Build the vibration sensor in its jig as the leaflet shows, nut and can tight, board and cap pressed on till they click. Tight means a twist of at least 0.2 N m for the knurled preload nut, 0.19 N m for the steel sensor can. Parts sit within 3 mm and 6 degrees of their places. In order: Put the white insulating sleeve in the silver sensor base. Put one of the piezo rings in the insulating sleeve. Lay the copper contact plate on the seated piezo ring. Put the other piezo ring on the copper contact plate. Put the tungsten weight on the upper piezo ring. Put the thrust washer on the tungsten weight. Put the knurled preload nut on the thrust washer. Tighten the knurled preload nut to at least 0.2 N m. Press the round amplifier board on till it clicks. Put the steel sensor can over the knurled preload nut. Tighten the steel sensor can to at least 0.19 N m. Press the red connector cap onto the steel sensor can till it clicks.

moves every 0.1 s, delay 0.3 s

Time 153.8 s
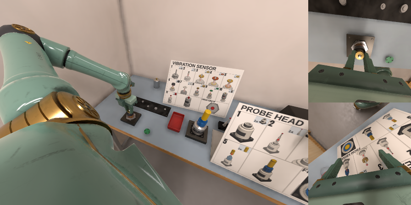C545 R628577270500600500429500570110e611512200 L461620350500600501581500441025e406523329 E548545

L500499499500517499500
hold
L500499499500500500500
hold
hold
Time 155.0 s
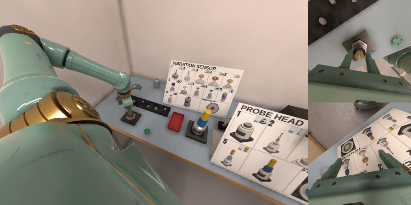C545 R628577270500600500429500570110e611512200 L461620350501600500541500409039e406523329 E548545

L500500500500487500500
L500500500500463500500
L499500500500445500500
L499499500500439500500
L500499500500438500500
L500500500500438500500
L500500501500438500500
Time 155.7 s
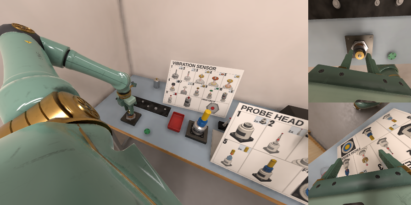C545 R628577270500600500429500570110e611512200 L461620350501600501584500445039e406523329 E548545

L500499500500438500500
L500499500500438500500
L500500500500439500500
L499500500500439500500
L499500499500439500500
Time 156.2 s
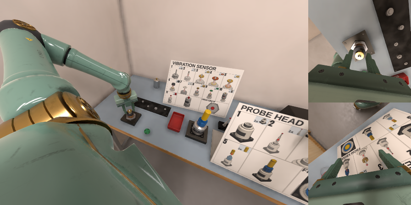C545 R628577270500600500429500570110e611512200 L461620350500600501585500552039e408521330 E548545

L500499499500438500500
L500499499499439500500
L500499500500451500500
L500500500500476500500
L500500499500493500500
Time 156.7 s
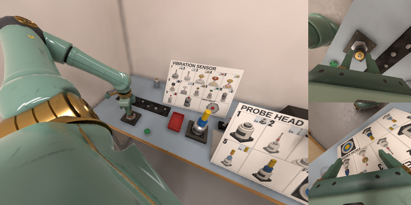C545 R628577270500600500429500570110e611512200 L462620349499600500491500600039e409519331 E548545

L500500499
hold
hold
L500500500500500500495
hold
L500499500500500500495
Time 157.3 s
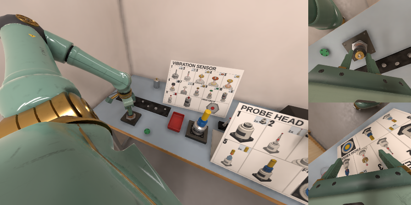C545 R628577270500600500429500570110e611512200 L462620349499600500458500591039e410518331 E548545

hold
L500499500500500500495
L499500499
L499500500500500500495
hold
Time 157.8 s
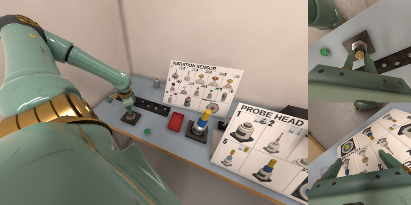C545 R628577270500600500429500570110e611512200 L462620350499600500458500591029e410518331 E548545

L499500500500500500495
L500500499500500500504
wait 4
L499500499500509500500
L499500500500525500500
L499500500500537500500
L500500500500541500500
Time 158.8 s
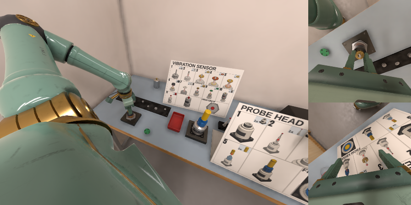C545 R628577270500600500429500570110e611512200 L462620349499600500459500591025e410518331 E548545

L500500500500542500500
L500500500500540500500
L499500500500540500500
L499500500500541500500
L499500500500542500500
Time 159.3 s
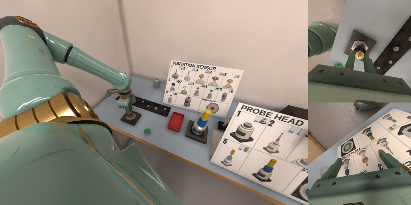C545 R628577270500600500429500570110e611512200 L462620349499600500526500597025e410519331 E548545

L500499500500541500500
L500499500500541500500
L500499500500541500500
L500499500500541500500
L500499500500541500500
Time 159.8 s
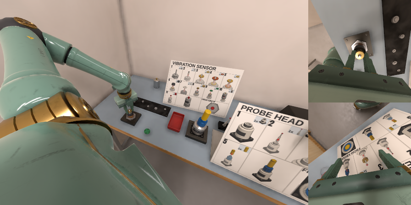C545 R628577270500600500429500570110e611512200 L461620349499600501584500554025e409519330 E548545

L500499500500541500500
L500499500500541499500
L500499500500541499500
L500499500501541500500
L500499500501541500500
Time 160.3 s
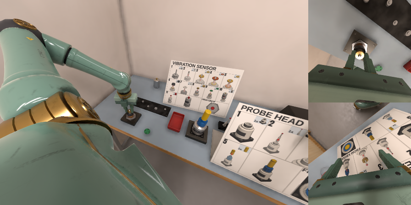C545 R628577270500600500429500570110e611512200 L461620350500600501598500482025e408520330 E548545

L500499500500541500500
L500499500500541500500
L500499500500532500500
L500499500500516500500
hold
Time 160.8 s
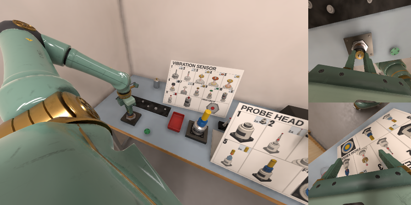C545 R628577270500600500429500570110e611512200 L461620350501600501554500416025e407521330 E548545

hold
L500500500500500500515
L500500500500500500514
hold
hold
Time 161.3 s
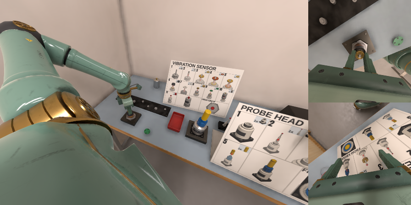C545 R628577270500600500429500570110e611512200 L461620350501600501541500409025e407521330 E548545

hold
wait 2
L500499499500487500500
L500499499500463500500
L500499500500445500500
L500500500500438500500
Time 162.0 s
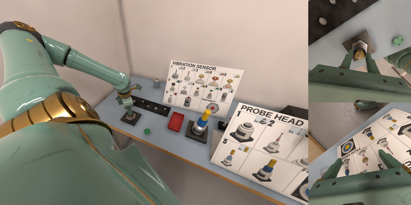C545 R628577270500600500429500570110e611512200 L461620350501600500543500410039e407521330 E548545

L500500500500438500500
L499500500500438500500
L500499500500438500500
L500499499500438500500
L500499500500438500500
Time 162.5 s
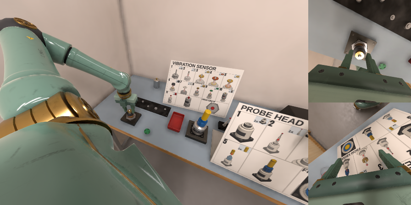C545 R628577270500600500429500570110e611512200 L461620350500600501599500487039e409520330 E548545

L499500500500439500500
L500500500500439500500
L500500499500438500500
L500500499500438500500
L500499500500439500500
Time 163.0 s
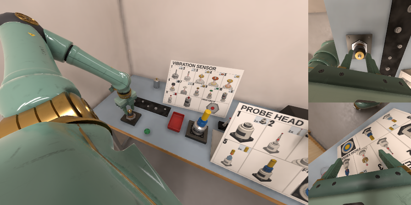C545 R628577270500600500429500570110e611512200 L461620350499600500555500584039e410517331 E548545

L500499500500451500500
L500500500500475500500
L500500500500493499500
hold
L499499499
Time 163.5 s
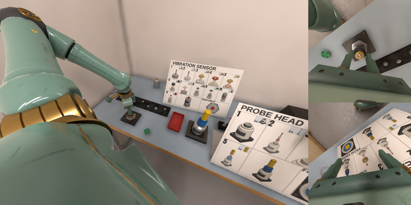C545 R628577270500600500429500570110e611512200 L462620350499600500460500592039e413515332 E548545

hold
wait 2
L500500500500500500495
hold
L500500500500500500495
L500499500500500500495
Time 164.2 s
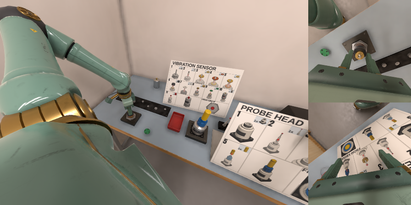C545 R628577270500600500429500570110e611512200 L462620349500600500459500591039e413514332 E548545

hold
L499499500500500500495
hold
L499500500500500500495
hold
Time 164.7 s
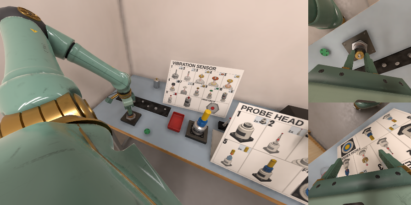C545 R628577270500600500429500570110e611512200 L462620350500600500458500591029e413514332 E548545

L500500500500500501495
L500500500500500501504
hold
hold
hold
L499500500500509500500
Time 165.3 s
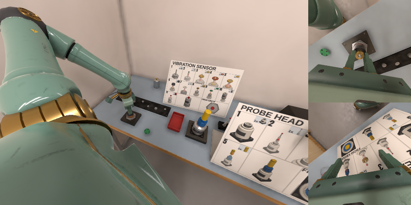C545 R628577270500600500429500570110e611512200 L462620350499600499458500591025e413515332 E548545

L499500499500525500500
L500500499500537500500
L500500500500541500500
L500500500500541500500
L500500500500541500500
L500500500500541500500
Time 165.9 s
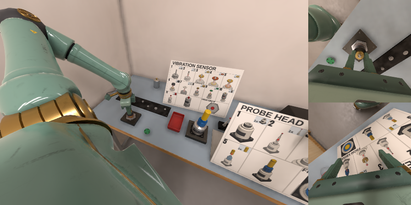C545 R628577270500600500429500570110e611512200 L462620349499600500495500600025e412515332 E548545

L499500499500541500500
L499500499500541500500
L500500500500541500500
L500500500500542500500
L500500500500542500500
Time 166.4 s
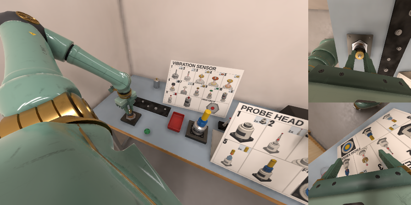C545 R628577270500600500429500570110e611512200 L461620349499600500564500577025e411517331 E548545

L499500500500542500500
L499500499500541500500
L499500499500540500500
L500500500500541500500
L500500500500541500500
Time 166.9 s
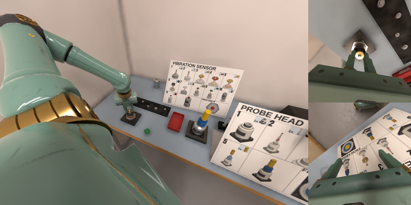C545 R628577270500600500429500570110e611512200 L461620350500600501599500512025e410518331 E548545

L500500500500541500500
L499500500500541500500
L499500500500541500500
L499500500500541500500
L500499499500533500500
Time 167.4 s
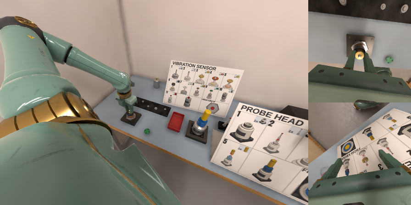C545 R628577270500600500429500570110e611512200 L461620350500600501576500436025e409519331 E548545

L500499499500516500500
hold
hold
L500499499500500500514
hold
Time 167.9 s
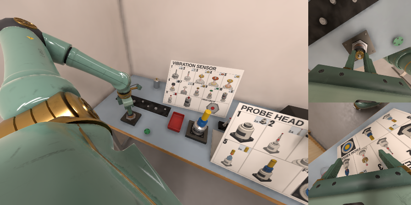C545 R628577270500600500429500570110e611512200 L461620350501600501541500409025e409520330 E548545

hold
hold
hold
L500500500500486500500
L499500500500463500500
L499500500500445500500
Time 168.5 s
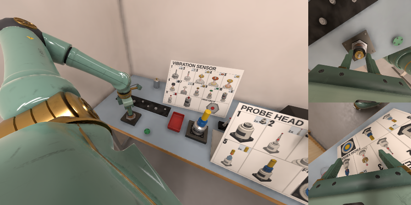C545 R628577270500600500429500570110e611512200 L461620350500600501541500409039e409520330 E548545

L500499500500439500500
L500499500500438500500
L500500500500438500500
L500500500500438500500
L500499500500438500500
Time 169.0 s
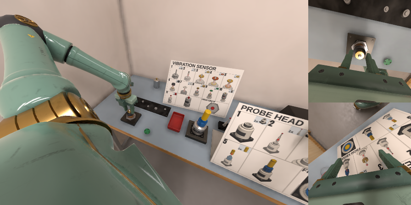C545 R628577270500600500429500570110e611512200 L461620350500600501594500465039e410518331 E548545

L500499500500438500500
L500500500500438500500
L499500499500437500500
L500500499500438500500
L500499500500439500500
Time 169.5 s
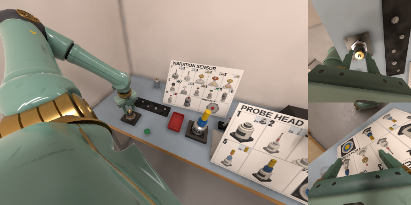C545 R628577270500600500429500570110e611512200 L461620350499600500572500569039e412516332 E548545

L500500500500439500500
L500500500500451500500
L500499499500475499500
hold
hold
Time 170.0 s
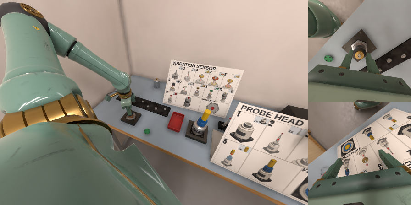C545 R628577270500600500429500570110e611512200 L462620350499600500464500593039e415512333 E548545

L500500500
hold
hold
hold
L500500500500500500495
hold
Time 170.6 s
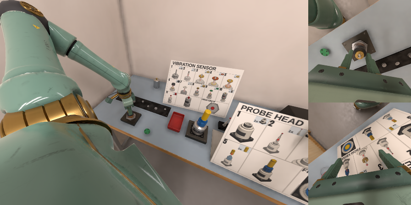C545 R628577270500600500429500570110e611512200 L462620350500600500459500591039e415512333 E548545

L500499500500500500495
L499499499
L499500499500500500495
hold
L500500500500500500495
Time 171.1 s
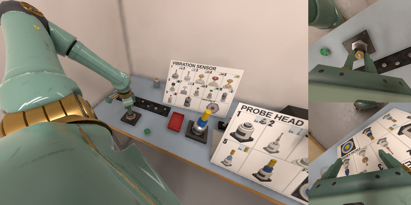C545 R628577270500600500429500570110e611512200 L462620350500600500459500591028e416512333 E548545

hold
L500500500500500500495
L500500500500500500504
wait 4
L500500500500509500500
L500500500500525500500
L500500500500537500500
L499499500500541500500
L499499500500540500500
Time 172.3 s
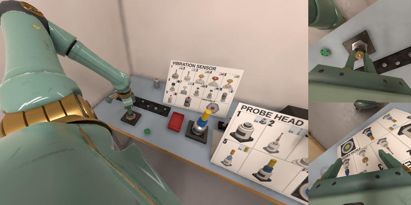C545 R628577270500600500429500570110e611512200 L462620350500600500463500593025e415512333 E548545

L499499500500541501500
L500499499500541500500
L500499499500541500500
L500499500500540500500
L500499500501541500500
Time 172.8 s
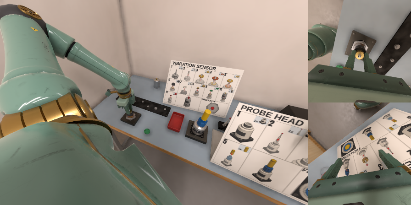C545 R628577270500600500429500570110e611512200 L461620349499600500540501592025e413514332 E548545

L500499500501542500500
L500499500500541500500
L500499500500541500500
L500499499500542500500
L500499499500541500500
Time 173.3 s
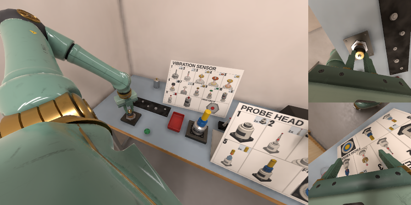C545 R628577270500600500429500570110e611512200 L461620350499600500588500547025e412516332 E548545

L500499499500541500500
L500499499500541500500
L500499499500541500500
L500499499500541500500
L500499499500542500500
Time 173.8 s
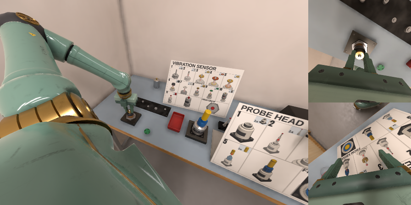C545 R628577270500600500429500570110e611512200 L461620350500600500597500475025e411517331 E548545

L500499499500541500500
L500499499500532500500
L500499499500516500500
hold
hold
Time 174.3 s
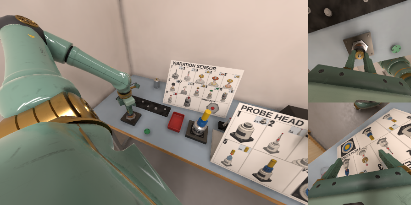C545 R628577270500600500429500570110e611512200 L461620350500600501554501416025e410519331 E548545

L500499499500500500515
L500499499500500500514
hold
hold
hold
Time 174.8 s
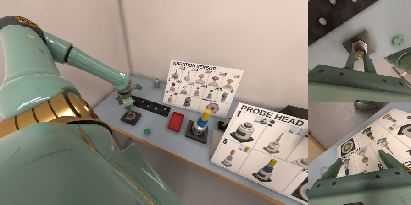C545 R628577270500600500429500570110e611512200 L461620350500600501541500409032e409519331 E548545

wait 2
L499500500500487500500
L499500500500463500500
L500500500500445500500
L500499500500438500500
L500499500500438500500
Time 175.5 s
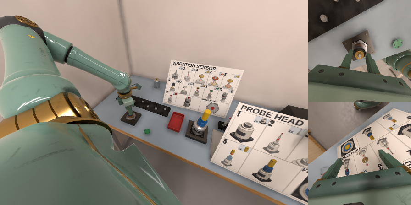C545 R628577270500600500429500570110e611512200 L461620350500600501553500415039e410519331 E548545

L500500500500439500500
L500500499500439500500
L500499499500439500500
L500499500500438500500
L500500500500437500500
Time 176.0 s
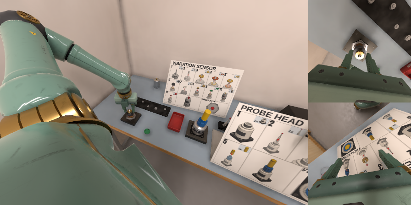C545 R628577270500600500429500570110e611512200 L461620350500600500600500509039e412516332 E548545

L500500500500438500500
L500500499500438500500
L500499499500438500500
L500499500500439500500
L499500500500451500500
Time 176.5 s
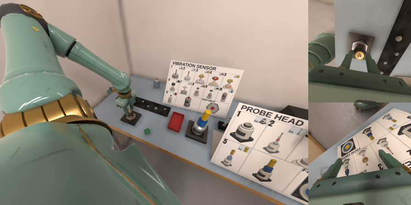C545 R628577270500600500429500570110e611512200 L462620349500600500534500594039e414513332 E548545

L499500500500476500500
hold
hold
hold
hold
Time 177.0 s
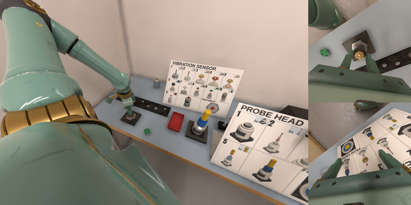C545 R628577270500600500429500570110e611512200 L462620349500600500459500591039e418510333 E548545

L500499500500500499495
hold
L500500500500500500495
L500500499
L500500499500500500495
hold
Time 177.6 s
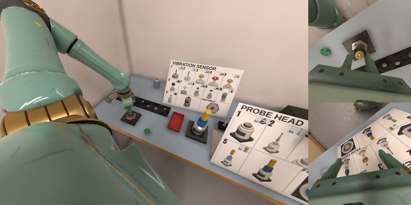C545 R628577270500600500429500570110e611512200 L462620350501600500459501591030e417510333 E548545

L500499500500500500495
hold
L500499500500500500495
L500499500500500500504
hold
